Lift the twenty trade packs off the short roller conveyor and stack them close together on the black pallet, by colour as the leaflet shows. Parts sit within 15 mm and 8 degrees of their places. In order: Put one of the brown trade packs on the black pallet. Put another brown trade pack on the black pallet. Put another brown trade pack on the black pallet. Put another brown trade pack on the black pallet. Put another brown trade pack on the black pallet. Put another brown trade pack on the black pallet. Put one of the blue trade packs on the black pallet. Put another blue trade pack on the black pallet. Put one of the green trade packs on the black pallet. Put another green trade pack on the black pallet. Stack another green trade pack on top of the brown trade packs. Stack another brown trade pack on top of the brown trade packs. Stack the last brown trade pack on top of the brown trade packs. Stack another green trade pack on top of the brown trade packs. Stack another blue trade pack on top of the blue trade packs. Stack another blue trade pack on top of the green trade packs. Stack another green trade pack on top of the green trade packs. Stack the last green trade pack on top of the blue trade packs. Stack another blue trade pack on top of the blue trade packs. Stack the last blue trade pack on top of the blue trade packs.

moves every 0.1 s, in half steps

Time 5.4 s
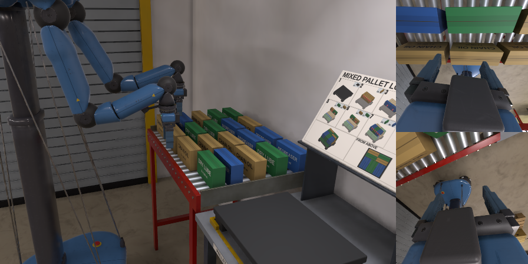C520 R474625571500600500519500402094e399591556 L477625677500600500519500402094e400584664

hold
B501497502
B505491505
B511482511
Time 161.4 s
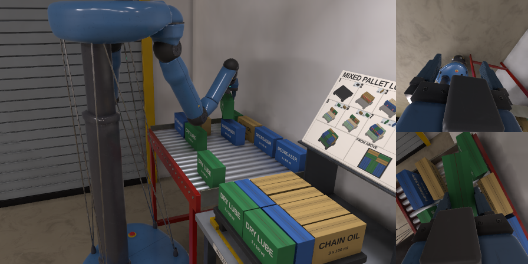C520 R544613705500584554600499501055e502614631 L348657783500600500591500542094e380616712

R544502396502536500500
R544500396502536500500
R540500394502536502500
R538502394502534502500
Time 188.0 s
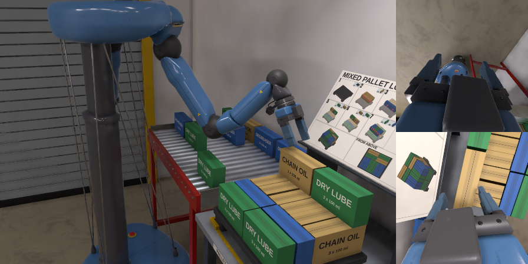C520 R592606528535587465430499428076e519609575 L348657783500600500591500542094e380616712

R494502538498464498500
R495502542500464498500
R497504548500462498500
R500506556500462500500
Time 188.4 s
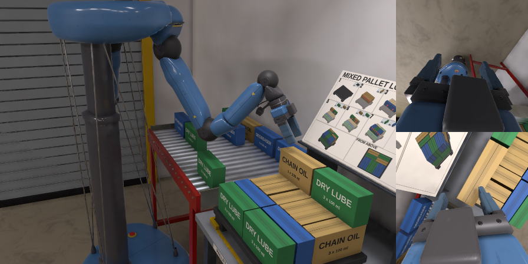C520 R591607538545586476454499411076e514612577 L348657783500600500591500542094e380616712

R501506563500464500500
R502506569500464498500 L500500500
R502508573500464498500
R501508577500462500500
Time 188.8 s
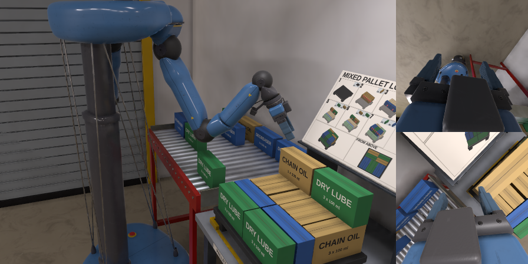C520 R591609554551585489480499402076e510615582 L348657783500600500591500542094e380616712

R503508581500462500500
R504510585502464500500
R506512589502464502500
R505510593500462500500
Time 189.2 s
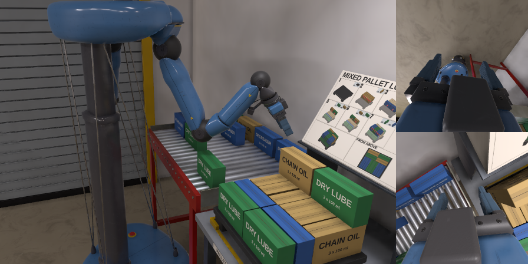C520 R592611574551586504509499400076e508617587 L348657783500600500591500542094e380616711

R505510597500462500500
R505512599502464502500
R505512601502464502500
R504512603500462500500
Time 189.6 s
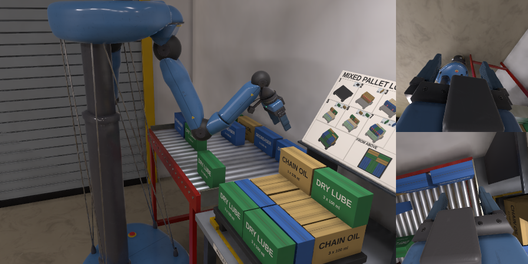C520 R593613596547586518536499407076e508618592 L348657783500600500591500542094e380616711

R504512603500462500500
R506512603500464502500
R506512605502464502500
R502514605502462500500
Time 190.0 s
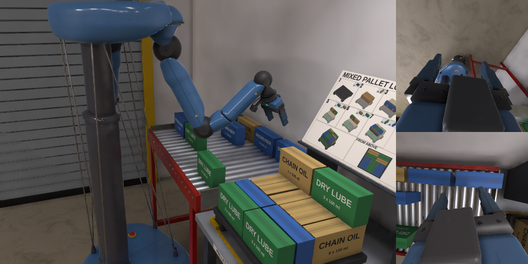C520 R594616619539587530561500421076e509617599 L348657783500600500591500542094e380616711

R501514601500462500500
R499512599500462500500
R497514598500464500500
R495516598500464502500
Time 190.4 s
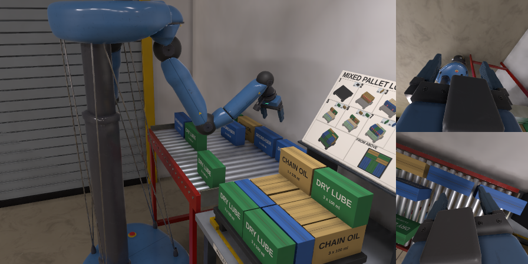C520 R593620642529587540581500441076e512616605 L348657783500600500591500542094e380616712

R493516596500462502500
R492518592500464500500
R490518589500464500500
R484518587500462500500
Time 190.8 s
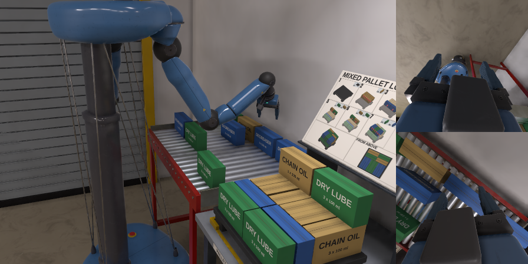C520 R591624662516588545594500467076e515613612 L348657783500600500591500542094e380616711

R482520585500462500500
R481522582498464500500
R477520580498464500500
R471522575500464500500
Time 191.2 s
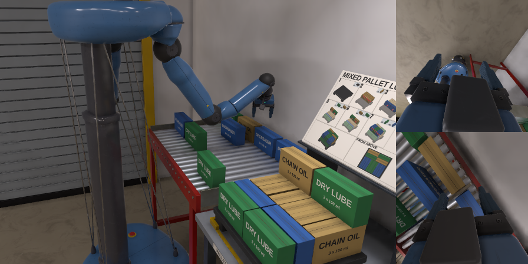C520 R586629681502588547600500495076e518610620 L348657783500600500591500542094e380616711

R470522573500464500500
R468522567498466500500
R469520563498468500500
R471518557500470500500
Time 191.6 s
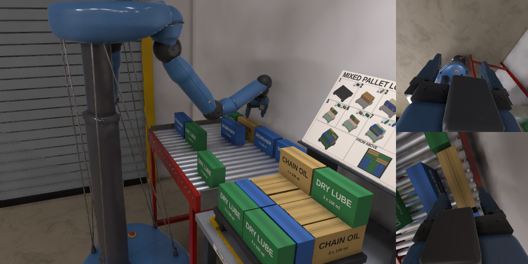C520 R579634696490589545598500521076e519606627 L348657783500600500591500542094e380616712

R478516550500474500500
R481514540500478500500
R484512532500484498500
R490522519500490498500
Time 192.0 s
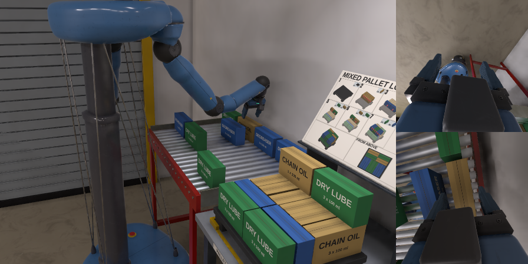C520 R575638704484589543593500536076e521603633 L348657783500600500591500542094e380616712

R497532508500496500500
R500534502
R500532500
R500526498
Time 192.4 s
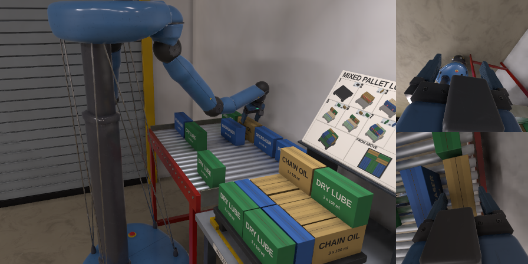C520 R574645705483589543593500537076e520603633 L348657783500600500591500542094e380616712

R500516498
R500508498
hold
hold
R500498500500500500460
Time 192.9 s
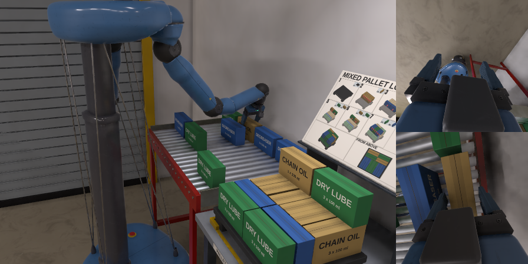C520 R574647704483589543593500537076e520604633 L348657783500600500591500542094e380616712

R498500500500500500460
R498500500500500500460
hold
R500498500500500500460
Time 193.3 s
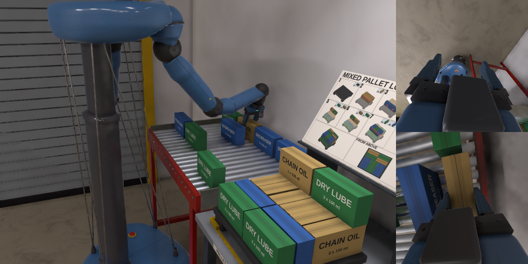C520 R574647704484589543593500537055e520604633 L348657783500600500591500542094e380616712

R500498500500500500490
R500498500500500500490
R500498500500500500490
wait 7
R500490500 L498492500
R500476500e502480500 L500476500e500482500
R500458500e502462500 L500460500e500464500
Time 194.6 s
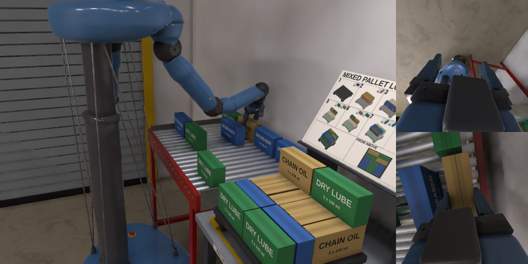C520 R574645704483589542593500537055e520602633 L348655783500600500591500542094e379614712

R500444498e502454500 L498450500e500456502
R498448498e502458500 L498454498e500458502
R500452498e502460500 L498456498e500460500
R500458500e500460500 L500462498e500462500
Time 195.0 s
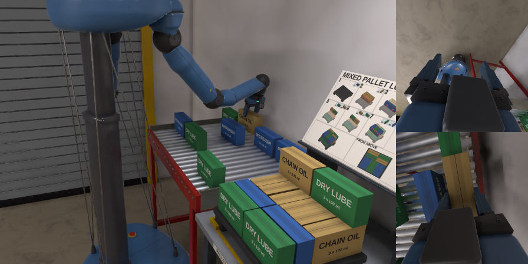C520 R574634704483589542593500537055e520593633 L348644783500600500591500542094e379605712

R500458500e500460500 L500462500e500460500
R498460500e500460500 L500462500e500460500
R498458498e500460500 L498460500e500460500
R498460498e500460500 L498462498e500460500
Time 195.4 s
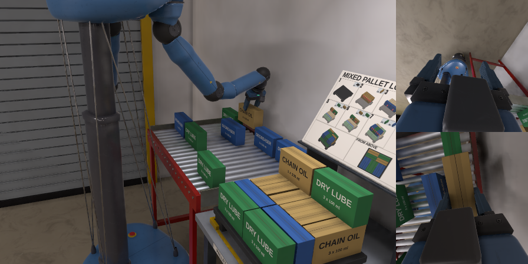C520 R574625704483589542593500537055e520584633 L348636783500600500591500542094e379596712

R500470498e500462498 L498474498e500462498
L500490500
hold
L500498500
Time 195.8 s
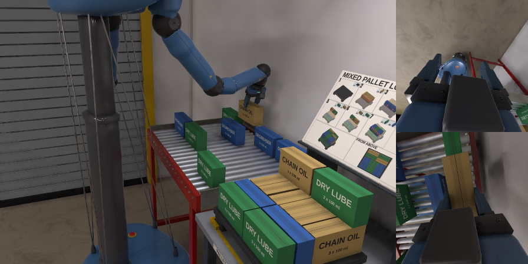C520 R574622704483589542593500537055e520579633 L348633783500600500591500542094e379591712

hold
hold
R498484500
R498474498
